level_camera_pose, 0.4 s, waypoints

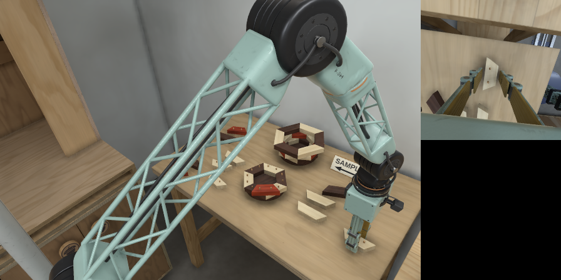R 361 896 595, 0 100 -1, -71 0 -70, 53. Base. Camera 927, -8 60 80, 99 13 0
R590724399500600499429500430053 B500500500

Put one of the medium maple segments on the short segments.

R590724399500600499429500430028
